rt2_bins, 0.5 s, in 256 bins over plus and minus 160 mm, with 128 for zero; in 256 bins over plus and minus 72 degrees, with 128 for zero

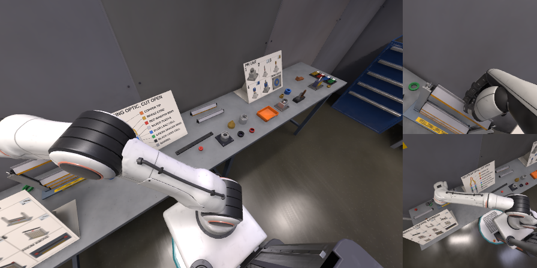R 643 504 235, 7 -2 -100, 100 -3 7, 0, tips 21 58 176, 33 76 178, 9 76 178, -14 61 80, -31 60 72. Base. Head -34 52. Camera 4 117 778, 51 -35 -79, -56 -83 0

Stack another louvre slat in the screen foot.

0 128 127 123 128 128 128 255 128 128 129 128 128 128 128 127 128 128 128 128 128 128 128 128 128 128 128 128
